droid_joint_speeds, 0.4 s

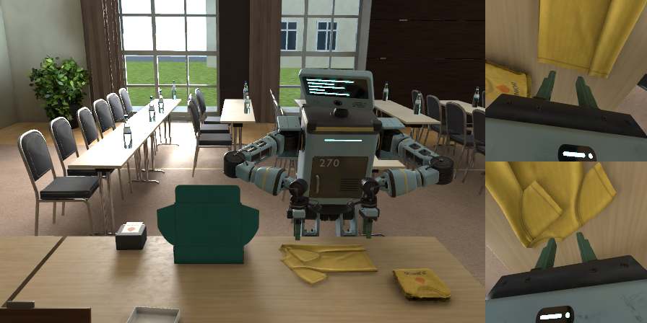R joints 86 54 -93 121 65 -78 -20, 398 -233 128, 14 -1 -99, 99 1 14, 40. L joints 93 26 -103 116 67 -79 4, 373 71 126, 13 0 -99, -99 -1 -13, 40. Torso joints 497. Base. Camera 2015 -467 941, -96 0 -29, 0 100 1

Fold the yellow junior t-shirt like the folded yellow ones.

[0.14, -0.27, 0.11, -0.54, 0.49, -0.19, -0.36, 0.64, 0.10, -0.08, 0.12, -0.47, 0.53, -0.02, -0.49, 0.64, 0.000, 0.000, 0.000, 0.000]
